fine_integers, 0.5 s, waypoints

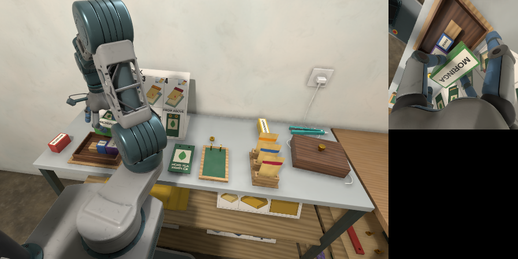R 442 207 119, 0 -1 -100, 100 -9 0, 50, tips 0 -34 157, 98 0 155, 0 35 157, -98 0 156. Base. Camera -151 -226 662, 75 10 -65, 16 -99 3
44154,20665,11898,23200,21118,-61,5041,0,-3418,15662,9778,0,15536,0,3523,15729,-9819,0,15555,0,0,0

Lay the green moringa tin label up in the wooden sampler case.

43868,26866,10471,21807,22573,7,3596,0,-2246,15243,9740,0,15553,0,1452,14918,-9810,0,15562,-3,2,-2
